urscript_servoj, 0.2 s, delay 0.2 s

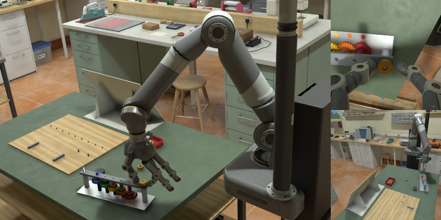R joints -26 21 10 118 -18 48 -169, 436 267 110, 0 0 -100, -96 -28 0, 34, tips 0 -30 176, 30 124 157, 0 28 178, -30 125 156. Torso joints 782. Base. Camera -591 1182 1042, 63 -65 -43, -74 -66 -8
servoj([-0.4615, 0.3588, 0.1778, 2.0681, -0.3122, 0.8374, -2.9501])
rq_move(197)
set_thumb([0.000, -0.030, 0.176])
set_index([0.030, 0.124, 0.157])
set_middle([0.000, 0.028, 0.178])
set_ring([-0.030, 0.125, 0.156])
set_torso([0.782])
set_base([0.000, 0.000, 0.0000])

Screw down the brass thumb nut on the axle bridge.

servoj([-0.4623, 0.3595, 0.1780, 2.0675, -0.3130, 0.8376, -2.9513])
rq_move(216)
set_thumb([0.000, -0.024, 0.176])
set_middle([0.000, 0.021, 0.178])
set_base([0.000, 0.000, 0.0003])
